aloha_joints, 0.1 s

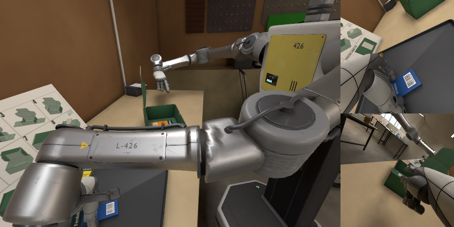R joints 30 77 -37 77 -45 81 84, 525 -416 942, -1 24 -97, 0 97 24, 0, tips 30 105 101, 29 155 105, 5 37 83, -10 34 77. L joints 70 33 -54 39 106 -73 -70, 794 226 857, 0 1 -100, -17 99 1, 26, tips 15 -22 122, 17 -79 123, 7 -48 70, -11 -45 62. Torso joints 703. Camera 636 527 1263, -14 -89 -43, -98 17 -4
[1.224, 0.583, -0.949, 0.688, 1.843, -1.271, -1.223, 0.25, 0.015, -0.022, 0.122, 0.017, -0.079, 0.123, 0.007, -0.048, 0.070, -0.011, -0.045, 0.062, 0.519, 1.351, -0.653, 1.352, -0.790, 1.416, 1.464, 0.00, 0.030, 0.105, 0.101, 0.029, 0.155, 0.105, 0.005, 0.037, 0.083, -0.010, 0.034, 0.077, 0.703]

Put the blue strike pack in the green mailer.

[1.222, 0.596, -0.951, 0.716, 1.841, -1.270, -1.205, 0.10, 0.015, -0.026, 0.121, 0.017, -0.074, 0.122, 0.007, -0.048, 0.069, -0.011, -0.045, 0.063, 0.518, 1.352, -0.653, 1.353, -0.790, 1.415, 1.464, 0.00, 0.030, 0.105, 0.101, 0.029, 0.154, 0.105, 0.005, 0.037, 0.083, -0.010, 0.034, 0.077, 0.703]
